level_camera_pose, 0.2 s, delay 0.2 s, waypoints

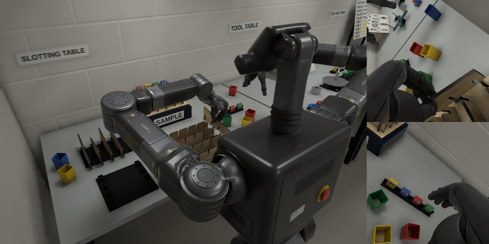R 320 430 974, 0 100 0, -54 0 84, 96, tips 15 -12 123, 21 106 124, 4 106 125, -13 107 122, -28 104 102. L 134 511 839, -9 98 20, -85 3 -53, 0, tips 15 -40 124, 24 -55 125, 7 -55 125, -10 -43 56, -22 -42 51. Base. Camera 634, -1 53 85, 100 1 0
R580608494500600500446500584096t500500500i500500500m500500500r500500500l500500500 L533628460491598520415503447000t500500500i500500500m500500500r500500500l500500500 B500500500

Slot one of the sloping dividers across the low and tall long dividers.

R580607494500600500446500584096 L533637460493598519416505446000t502478491i498511496m498512494r500501501
